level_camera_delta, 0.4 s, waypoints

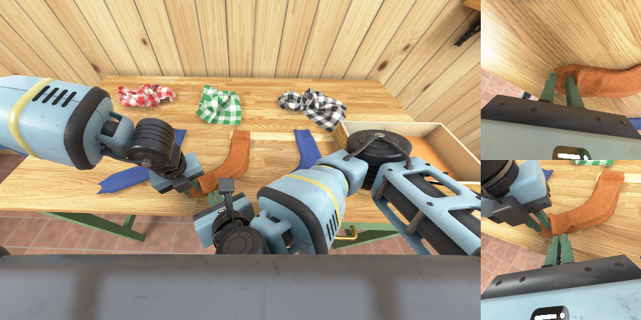R -65 386 156, -36 61 70, 89 0 45, 4. L -144 430 200, 8 100 4, 89 -9 45, 20. Base. Head 0 55. Camera 1245, 0 82 57, 100 0 0

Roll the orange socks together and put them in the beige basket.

R500500500500500500503 L504502502500500500492 B500500500
